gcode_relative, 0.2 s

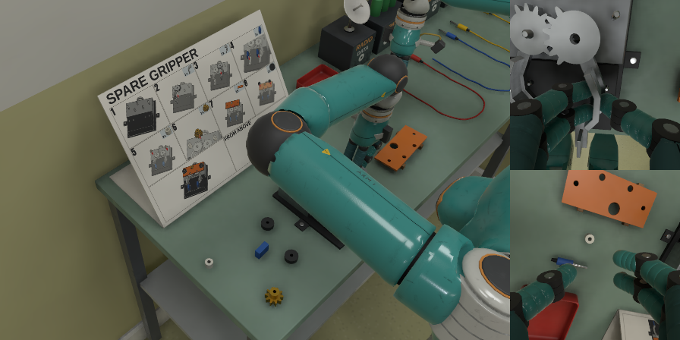R 471 -263 138, -9 18 -98, -42 89 20, 32, tips 0 -25 145, 12 24 147, -12 24 147. L 389 -48 96, 0 4 -100, 0 -100 -4, 2, tips 0 11 144, 12 -9 146, -12 -7 146. Base. Camera 43 638 915, 45 -48 -75, -71 -71 3

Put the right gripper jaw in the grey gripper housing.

T1 G91 G1 X0.0 Y0.0 Z0.0 A0.0 B0.0 C0.0 S32.8
T2 G91 G1 X0.1 Y0.2 Z-7.6 A0.0 B-0.3 C0.3 S0.0
